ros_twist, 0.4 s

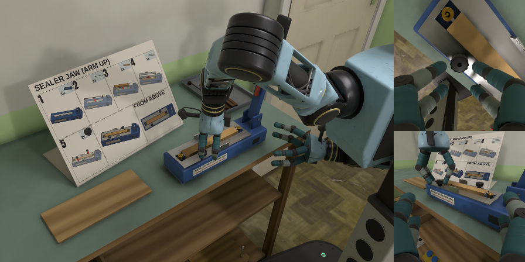R 205 196 93, 56 83 -2, 83 -56 1, 112, tips 19 -66 131, 19 66 131, -19 66 131, -19 -66 131. L 254 390 91, 0 0 -100, 85 -52 0, 32, tips 19 24 131, 19 -24 131, -19 -24 131, -19 24 131. Base. Camera -430 750 757, 71 -33 -62, -39 -92 4

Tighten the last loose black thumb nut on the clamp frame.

right_twist: {linear: {x: 0.000, y: 0.000, z: 0.000}, angular: {x: 0.00, y: 0.00, z: 0.00}}
right_gripper: {position: 0.112}
right_thumb: {thumb_x: 0.000, thumb_y: 0.000, thumb_z: 0.000}
right_index: {index_x: 0.000, index_y: 0.000, index_z: 0.000}
right_middle: {middle_x: 0.000, middle_y: 0.000, middle_z: 0.000}
right_ring: {ring_x: 0.000, ring_y: 0.000, ring_z: 0.000}
left_twist: {linear: {x: 0.001, y: 0.001, z: -0.012}, angular: {x: 0.00, y: 0.00, z: 0.00}}
left_gripper: {position: 0.032}
left_thumb: {thumb_x: 0.000, thumb_y: 0.000, thumb_z: 0.000}
left_index: {index_x: 0.000, index_y: 0.000, index_z: 0.000}
left_middle: {middle_x: 0.000, middle_y: 0.000, middle_z: 0.000}
left_ring: {ring_x: 0.000, ring_y: 0.000, ring_z: 0.000}
cmd_vel: {linear: {x: 0.000, y: 0.000}, angular: {z: 0.000}}
